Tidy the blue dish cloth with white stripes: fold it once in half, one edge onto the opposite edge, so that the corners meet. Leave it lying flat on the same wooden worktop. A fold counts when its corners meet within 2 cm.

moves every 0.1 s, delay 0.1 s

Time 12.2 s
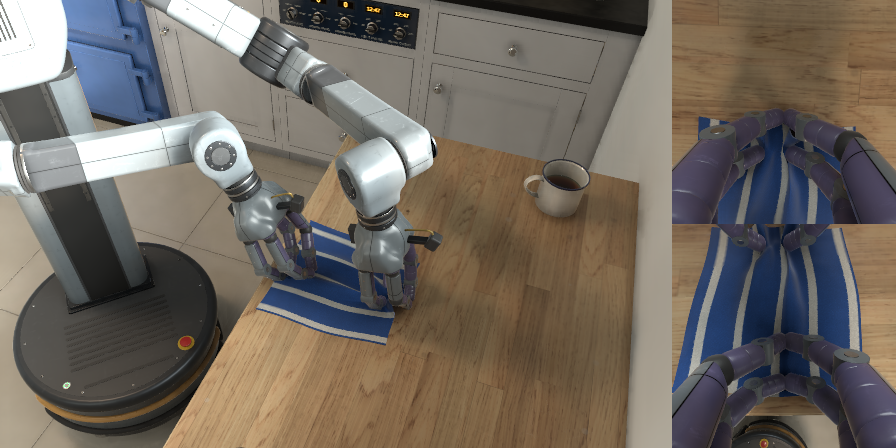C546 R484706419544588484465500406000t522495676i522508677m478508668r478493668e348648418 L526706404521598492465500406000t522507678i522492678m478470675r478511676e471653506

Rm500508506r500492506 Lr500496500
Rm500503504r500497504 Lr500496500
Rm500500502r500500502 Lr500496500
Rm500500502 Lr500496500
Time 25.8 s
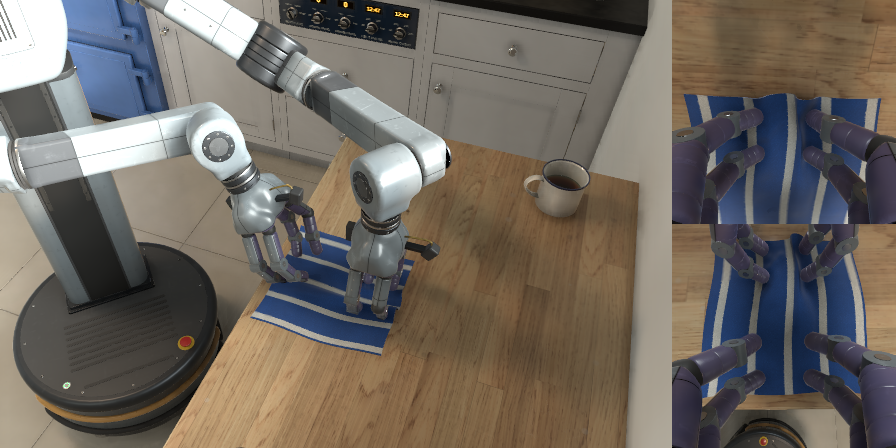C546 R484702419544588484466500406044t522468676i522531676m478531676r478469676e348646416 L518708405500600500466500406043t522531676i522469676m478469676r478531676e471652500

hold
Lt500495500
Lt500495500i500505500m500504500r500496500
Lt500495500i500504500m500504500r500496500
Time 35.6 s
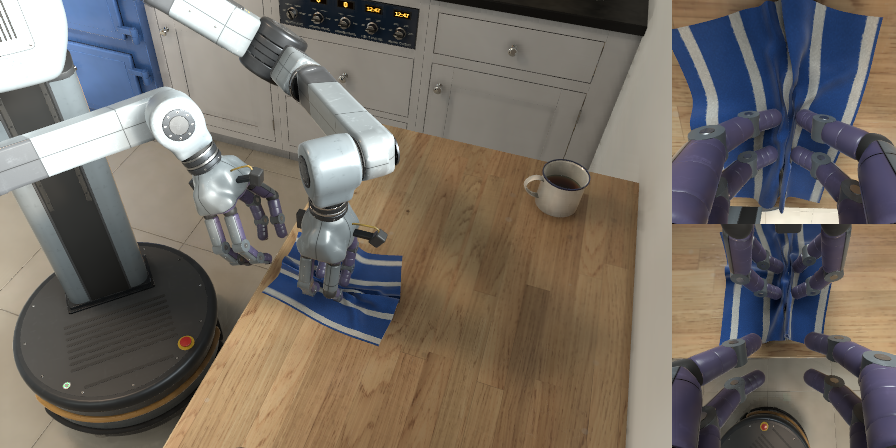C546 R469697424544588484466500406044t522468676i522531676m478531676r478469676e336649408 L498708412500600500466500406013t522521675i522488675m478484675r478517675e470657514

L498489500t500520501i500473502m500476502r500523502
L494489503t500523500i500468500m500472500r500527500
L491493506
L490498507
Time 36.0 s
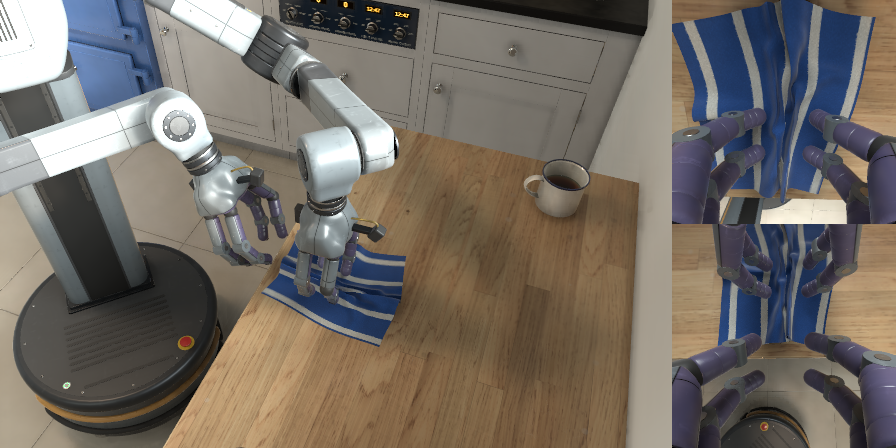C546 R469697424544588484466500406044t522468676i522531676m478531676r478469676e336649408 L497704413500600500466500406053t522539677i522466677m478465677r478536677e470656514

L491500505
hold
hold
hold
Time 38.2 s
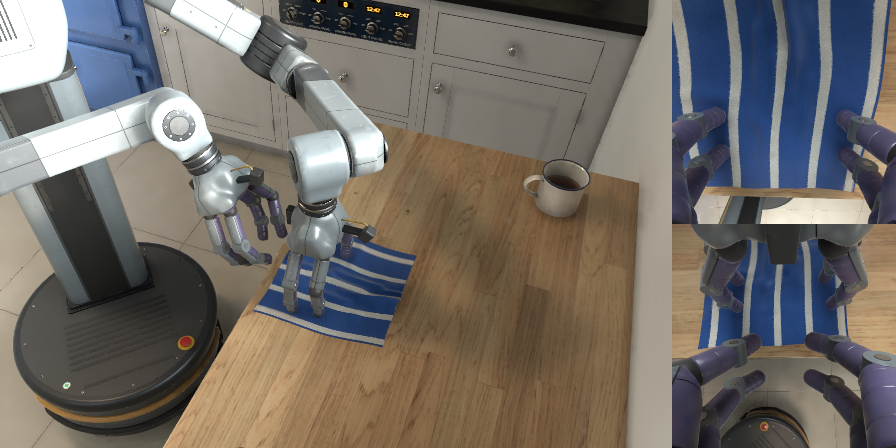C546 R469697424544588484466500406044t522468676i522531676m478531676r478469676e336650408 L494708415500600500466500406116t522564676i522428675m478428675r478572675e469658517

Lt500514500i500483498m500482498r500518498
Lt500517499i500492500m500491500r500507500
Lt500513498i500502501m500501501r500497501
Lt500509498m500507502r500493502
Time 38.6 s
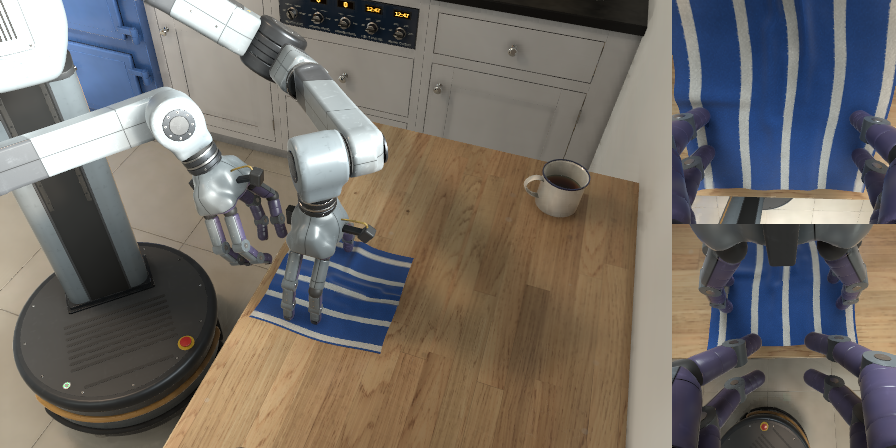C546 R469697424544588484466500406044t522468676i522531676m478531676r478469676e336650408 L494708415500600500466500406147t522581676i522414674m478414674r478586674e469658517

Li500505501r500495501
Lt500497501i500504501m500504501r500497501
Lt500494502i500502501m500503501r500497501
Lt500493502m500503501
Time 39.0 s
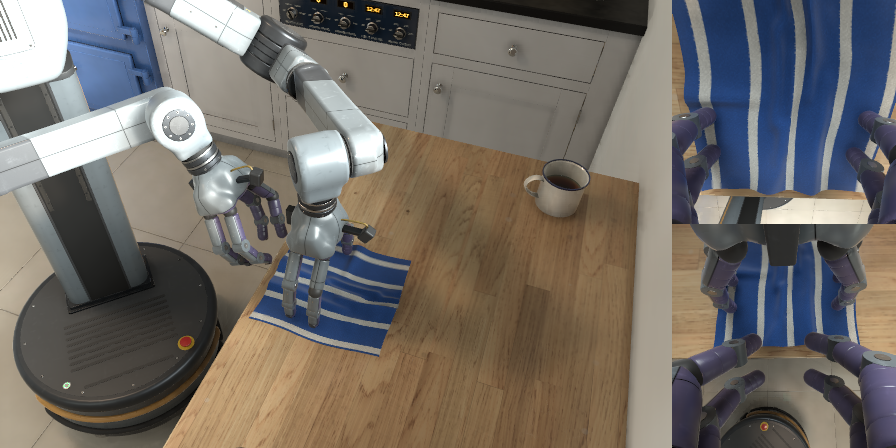C546 R469697424544588484466500406044t522468676i522531676m478531676r478469676e336650408 L494708415500600500466500406146t522585675i522420676m478419676r478581676e469658517

hold
Li500506501m500506501r500494501
Lt500494501i500512502m500511502r500488502
Lt500491502i500517503m500516503r500484503
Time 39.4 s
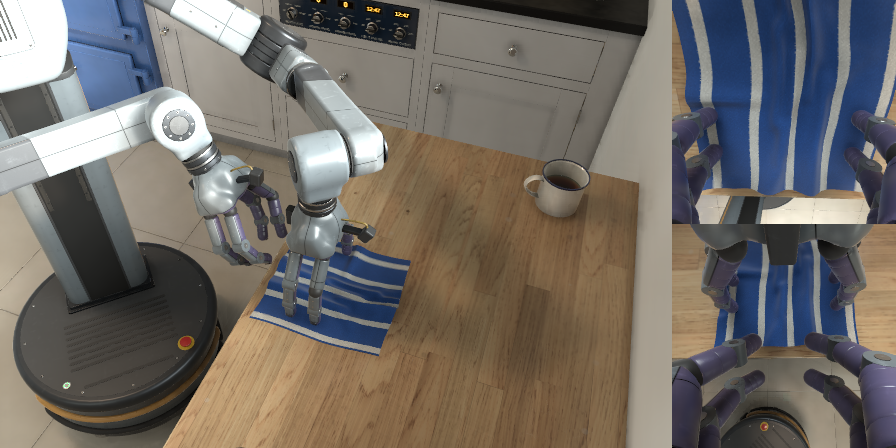C546 R469697424544588484466500406044t522468676i522531676m478531676r478469676e336650408 L494708415500600500466500406138t522580676i522422676m478422676r478578676e469658517

Li500512502m500511502r500488502
Lt500497500i500506500m500505500r500494500
Lt500507498i500486497m500486497r500513497
Li500483497m500482496r500516497
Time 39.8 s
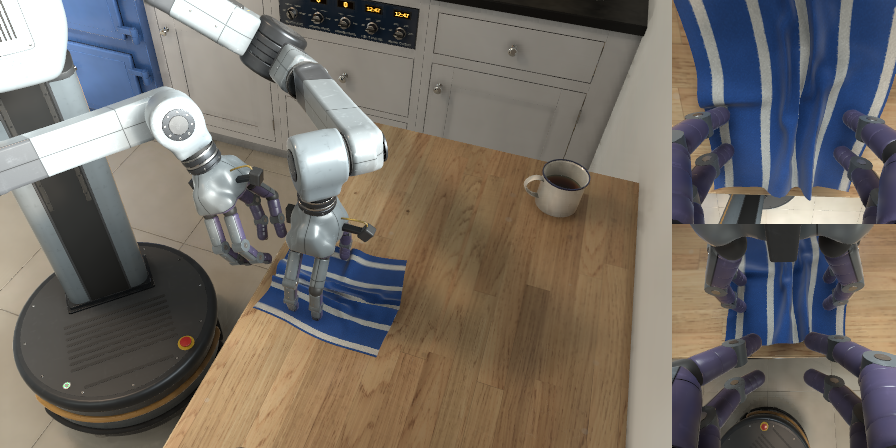C546 R469697424544588484466500406044t522468676i522531676m478531676r478469676e336650408 L494707415500600500466500406119t522572678i522433678m478433678r478568678e470657517

Li500482497m500482496r500517497
Li500490497m500489497r500510498
Lt500501500i500497499m500499500r500502500
Li500504501m500504502r500496501
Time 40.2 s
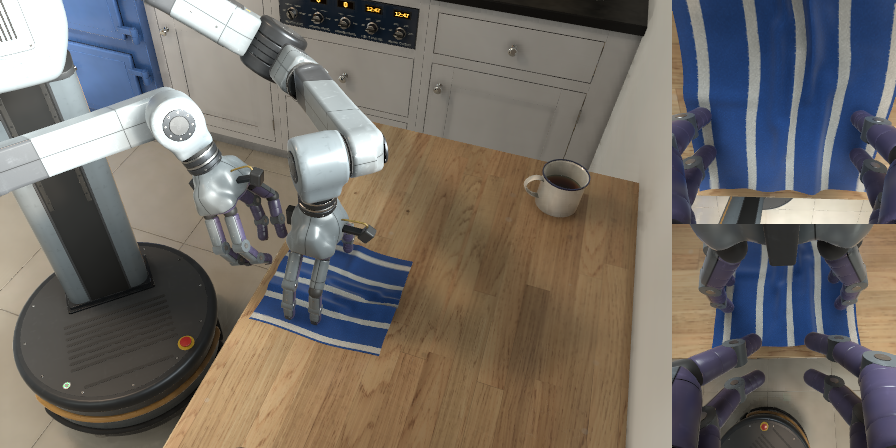C546 R469697424544588484466500406044t522468676i522531676m478531676r478469676e336650408 L494708415500600500466500406146t522579676i522414674m478414674r478586674e469658517

Rt500502499i500497499m500497499r500503499 L500496500i500506502m500506502r500494502
Rt500507498i500490497m500490497r500510497 L500487500m500505501r500495501
R501500499t500502499i500497499m500497499r500504499 L504481498t500492500i500510500m500510500r500491500
R502500499t500507499i500491498m500490498r500510498 L511483495t500490500i500513500m500513500r500488500
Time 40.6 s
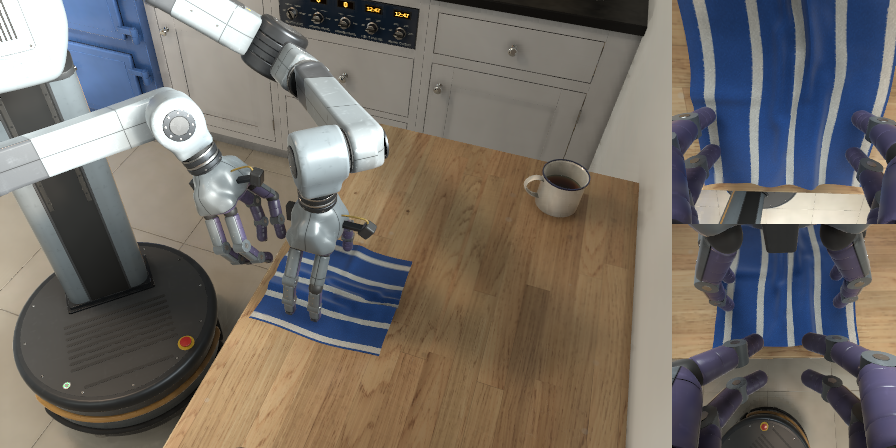C546 R469697424544588484466500406035t522472675i522526674m478526674r478474675e336650408 L494705415500600500466500406141t522580676i522419676m478420676r478580676e470657517

R507500497t500499502i500504502m500504502r500496502 L521489491i500512500m500512500r500488500
R513500495 L530495486t500494500i500513500m500513500r500488500
R519502492t500497501 L536499484t500495500i500513500m500513500r500488500
R524504489 L537501484t500495500i500513500m500513500r500488500
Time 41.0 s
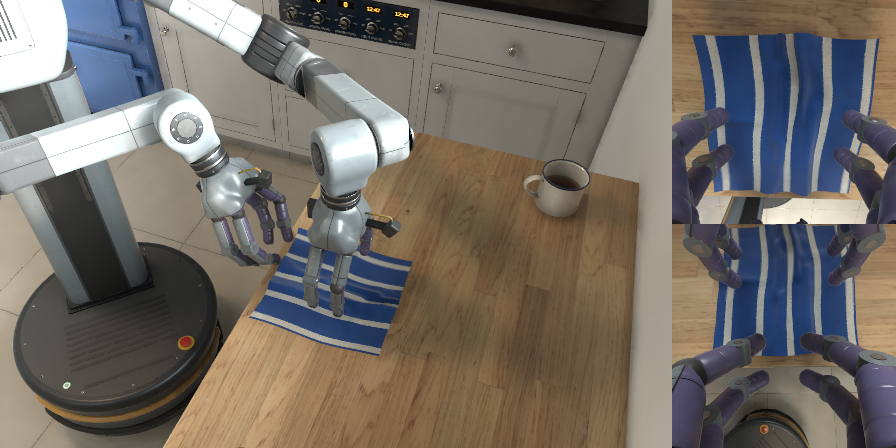C546 R473697422544588484466500406036t522472676i522527676m478527676r478473676e338649409 L505701410500600500466500406114t522568676i522435676m478436676r478565676e471654511

R525505489 L530503487t500493500i500513500m500513500r500488500
R521507491e517492511 L522503491t500492500i500513500m500513500r500488500
R514506494 L512503495t500491500i500512500m500512500r500488500
R506502497 L505501498t500491500i500512500m500512500r500488500
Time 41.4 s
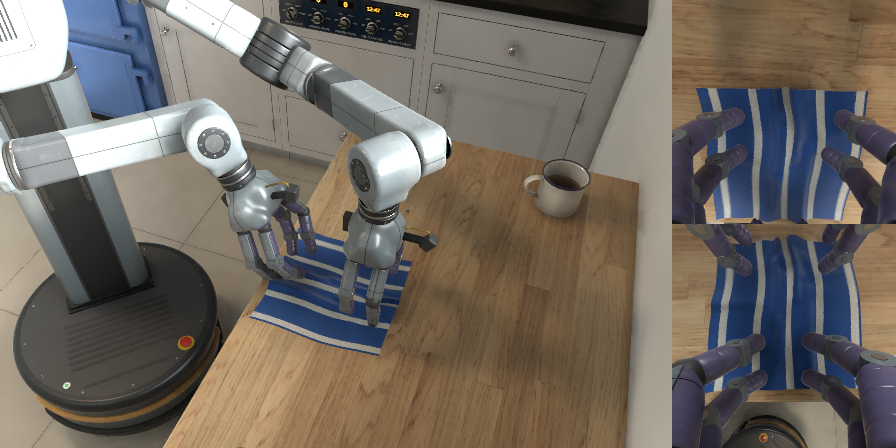C546 R483700418543589484466500406038t522472676i522529676m478529676r478471676e346646415 L517702405499600500466500406089t522560676i522451676m478452676r478551676e472650501

Lt500490500i500512500m500512500r500488500e498504499
Lt500490500i500512500m500512500r500488500
L499500500500500500500t500488500i500512500m500512500r500488500
Lt500488500i500511500m500511500r500488500
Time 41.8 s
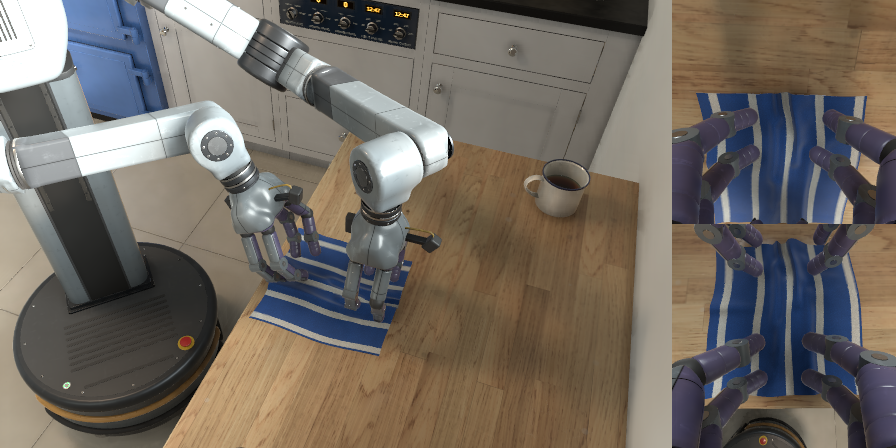C546 R484700417544588484466500406038t522472676i522529676m478529676r478471676e348645416 L517702405500600500466500406063t522548676i522465676m478465676r478537676e471650500

Lt500488500i500505500m500505500r500495500
Lt500488500i500504500m500504500r500495500
Lt500488500r500497500
Lt500495499i500510498m500510498r500489498
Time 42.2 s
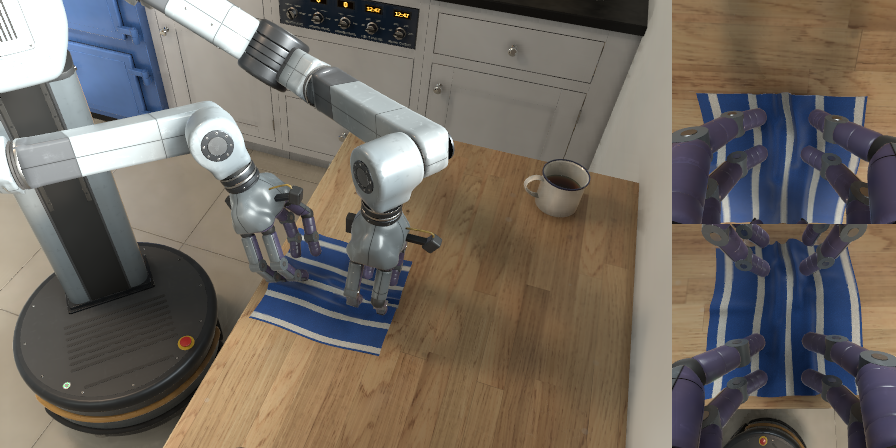C546 R484701417544588484466500406038t522472676i522529676m478529676r478471676e348645416 L517702405500600500466500406040t522532676i522473676m478473676r478528676e471650500

Lt500487495i500524492m500523492r500476492
L500501500t500496499i500504499m500504499r500496499
R500502501 L500503500t500490498i500508498m500507498r500492498
R500504501 L499505500t500504503i500486505m500486505r500514505
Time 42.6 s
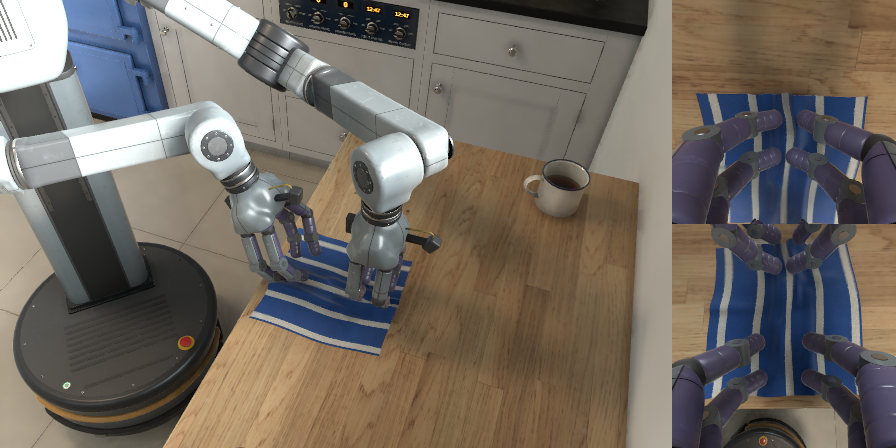C546 R484701418544588484466500406038t522472676i522529676m478529676r478471676e348645416 L517703405500600500466500406016t522522674i522486672m478487672r478514672e471650500

R500505500 L499506500
R500505500 L500507500
R500506500 L500508500
R500506500 L500508500r500501500
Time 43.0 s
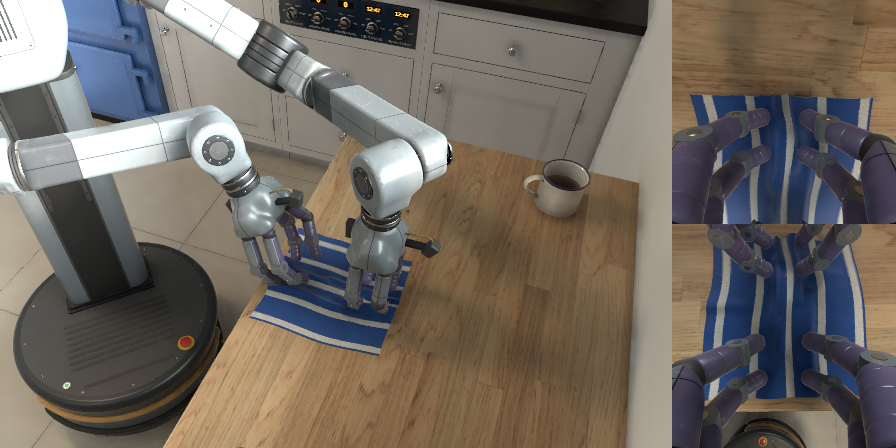C546 R484703418544588484466500406038t522472676i522529676m478529676r478471676e348646416 L517706405500600500466500406030t522525676i522476676m478475676r478525676e471651500

R499506500 L500507500i500499500
R499505500 L499505500
R499504500 L499503500
L500504500
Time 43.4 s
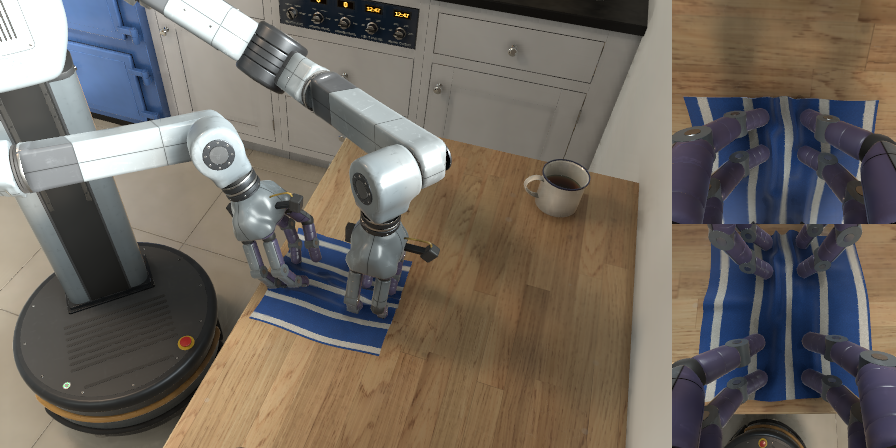C546 R484705418544588484466500406038t522472676i522529676m478529676r478471676e347647417 L517708405500600500466500406031t522525676i522475676m478475676r478525676e471652500

Lm500499500r500501500
hold
Rt500505500i500495500m500495500r500505500 Lt500495500i500505500m500505500r500495500
hold
Rt500505500i500495500r500505500 Lt500495500
R500504499t500505500i500495500m500495500r500506500 Lt500495500i500505500m500505500r500495500
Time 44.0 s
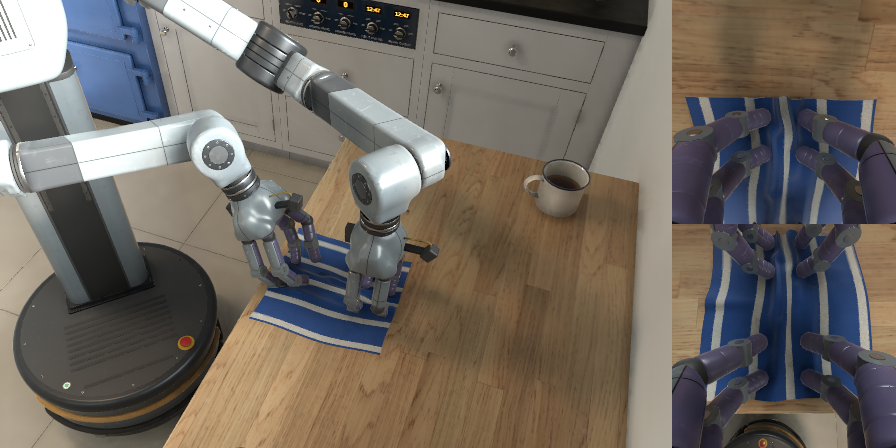C546 R484705418544588484466500406031t522475676i522526676m478527676r478473676e347647417 L517708405500600500466500406024t522522676i522478676m478478676r478522676e471652500

Rt500505500i500495500m500495500 Lt500495500i500504500m500505500r500496500
Rt500505500i500495500m500495500r500506500 Lt500495500i500504500r500496500
Rt500505500i500495500m500495500r500506500 Lt500495500i500504500m500504500r500496500
Rt500505500i500495500m500495500r500506500 Lt500496500i500504500m500504500r500496500
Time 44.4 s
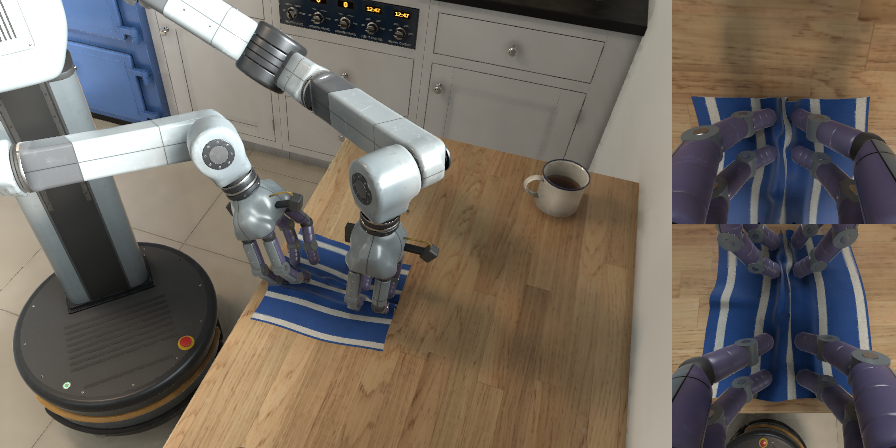C546 R484705418544588484466500406020t522481676i522520676m478522676r478477676e348647417 L517708405500600500466500406013t522516676i522483675m478483676r478517676e471652500

Rt500505500i500495500m500495500r500506500 Lt500496500i500504500m500504500r500496500
Rt500505500i500495500m500495500r500506500 Lt500496500i500504500m500504500r500496500
Rt500505500i500495500m500495500r500506500 Lt500496500i500504500m500504500r500496500
Rt500505500i500495500m500495500r500506500 Lt500496501i500504501m500504501r500496501
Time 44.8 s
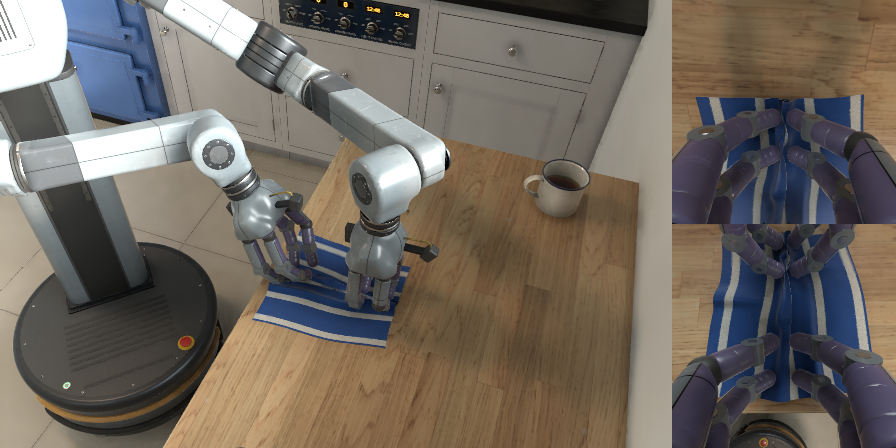C546 R484705418544588484466500406008t522487676i522515676m478517676r478481676e348647417 L517708405500600500466500406004t522510675i522487675m478488675r478513675e471652500

Rt500505500i500495500m500494500r500506500 Lt500496500i500504500m500504500r500496500
Rt500505500i500495500m500494500r500507499 Lt500495500i500505500m500505500r500496500
Rt500505500i500494500m500494500r500507499 Lt500498500i500506500m500506500r500495500
Rt500506500i500494500m500494500r500507500 Lt500499499i500502499
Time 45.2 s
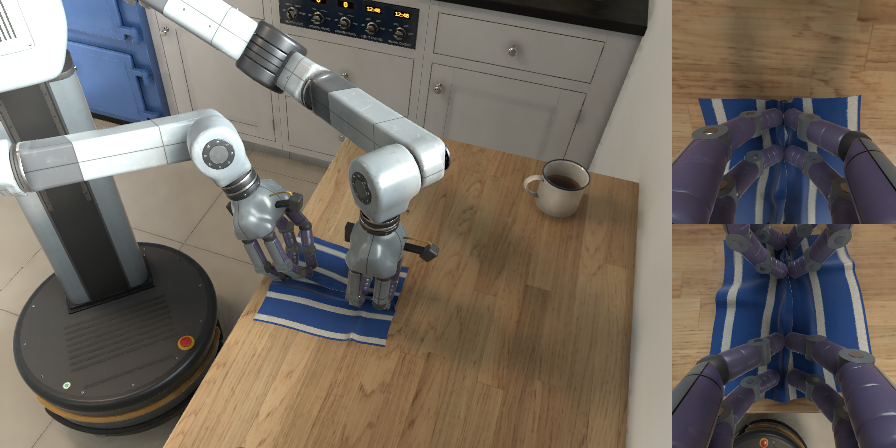C546 R484705418544588484466500406000t522493676i522510677m478511676r478486677e348647417 L517708405500600500466500406000t522508677i522489677m478490676r478510676e471652500

Ri500492499m500495500r500505500 Lm500504499r500493499
Rm500494499r500506499 Lt500491496i500511495m500510495r500490495
Rt500508497i500489496m500492497r500508497 Lt500482492i500524489m500523488r500477488
Rt500515492i500478489m500481491r500519491 Lt500474486i500535480m500535479r500466479
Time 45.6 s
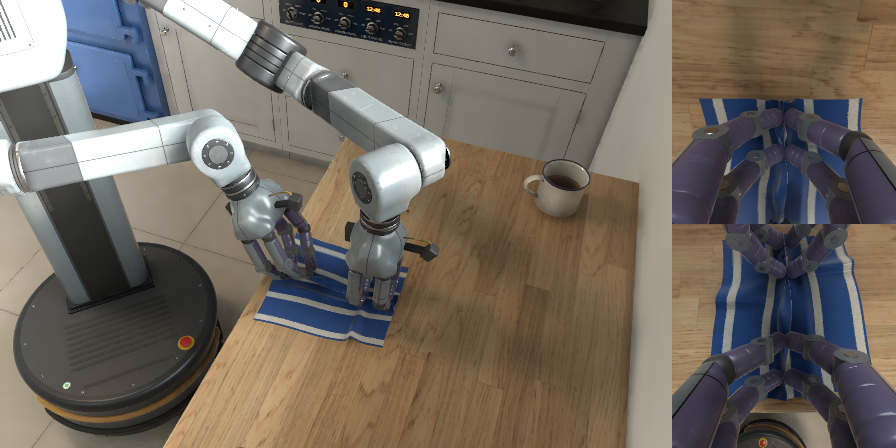C546 R484705418544588484466500406000t522494678i522509679m478508677r478489677e347647417 L517707405500600500466500406000t522508676i522489676m478491677r478509677e471651500

Rt500524487i500466481m500470483r500531484 Lt500472485i500538478m500538477r500463477
Rt500528483i500459474m500462476r500538477
hold
hold
Rm500463477
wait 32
R500501499
R500498499i500460475r500537478
Rt500516490i500472483m500475485r500526485
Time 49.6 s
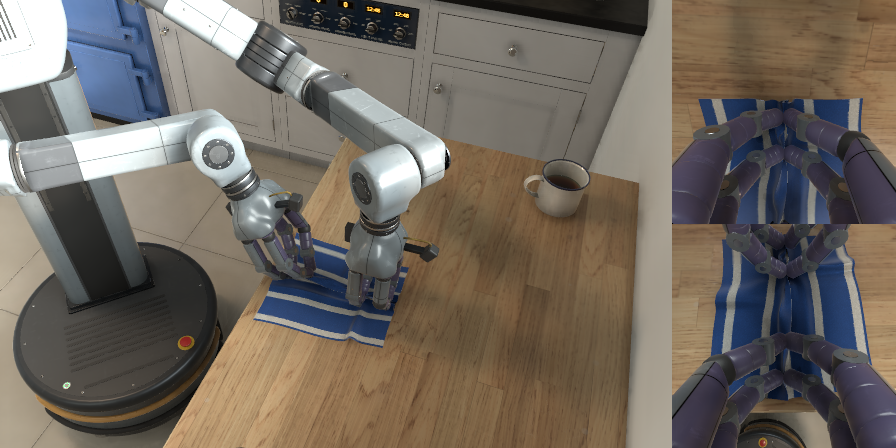C546 R484705418544588484466500406000t522496677i522508678m478507677r478490676e347647417 L517708405500600500466500406000t522507677i522490676m478492677r478508676e471652500

R501499499t500496496i500496493m500497495r500504495
Rt500483499i500513498m500514499r500489499
Ri500516500m500517500r500486500
Rt500486502i500515502m500518502r500484502
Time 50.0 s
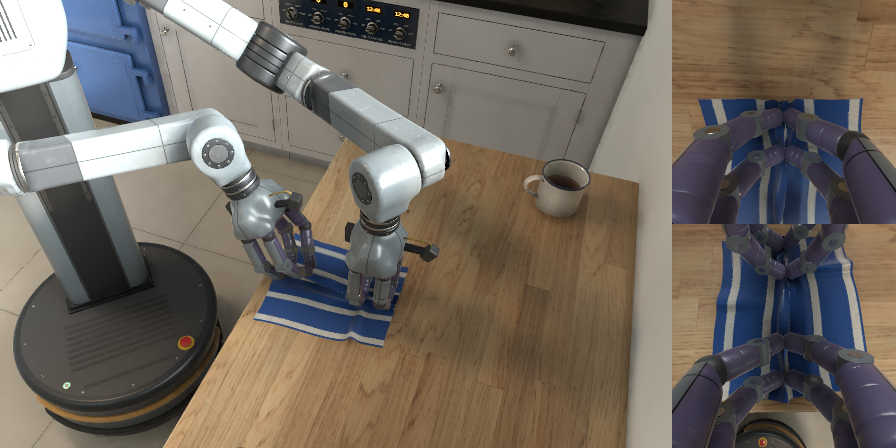C546 R484704418544588484466500406000t522490674i522509674m478509674r478489674e347647417 L517708405500600500466500406000t523507677i522490676m478492677r478508676e471652500

Rm500508501r500492501
Rr500498500
Rt500499500m500499500r500501500
R500500498
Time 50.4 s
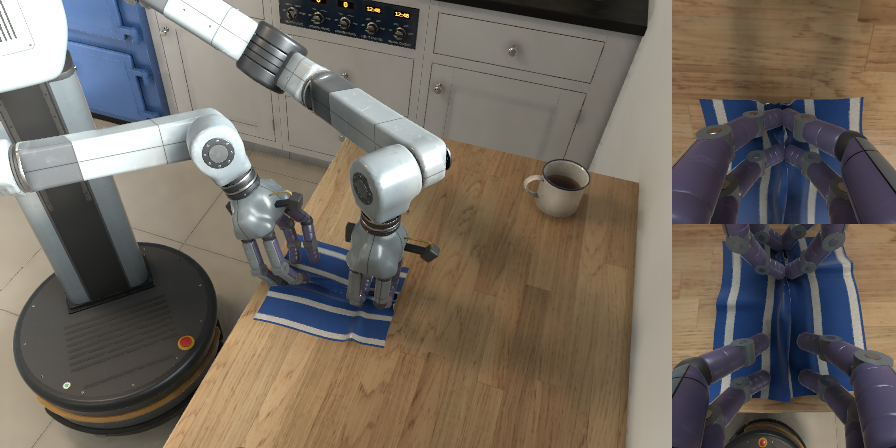C546 R484704418544588484466500406028t522477676i522523676m478525676r478475676e347647417 L517708405500600500466500406000t523504675i522492676m478492676r478508676e471652500

R499500496m500499500
hold
hold
hold
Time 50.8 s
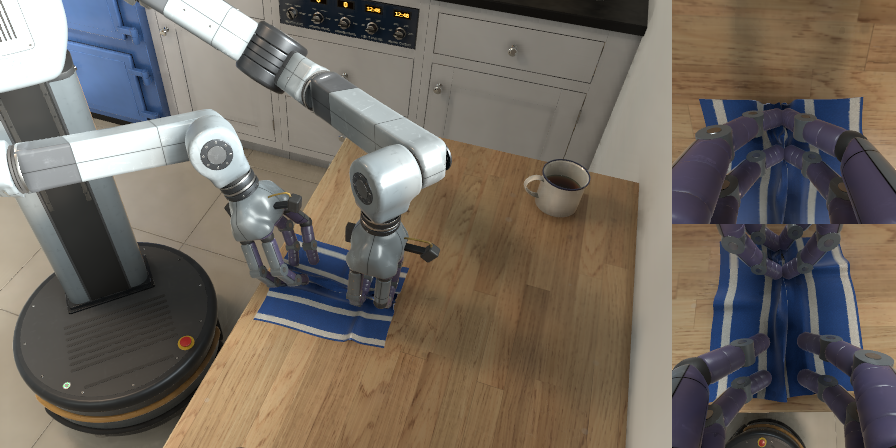C546 R484704417544588484466500406028t522477676i522524676m478524676r478476676e347647416 L517708405500600500466500406000t523504676i522492676m478492677r478508676e471652500

Rt500492500i500508500m500507500r500493500
hold
hold
hold
hold
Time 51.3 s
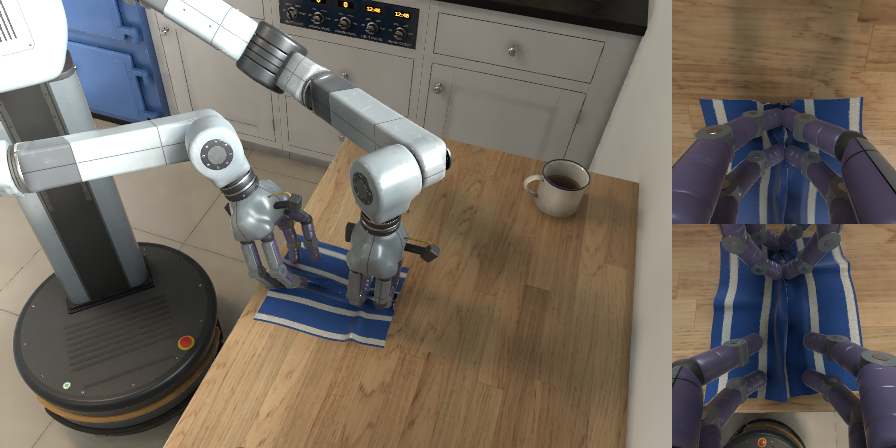C546 R484704417544588484466500406042t522469676i522531676m478530676r478470676e347647416 L517708405500600500466500406000t523504676i522492676m478492677r478508676e471652500

hold
R500501498
R499501495
R498503494
R499506497
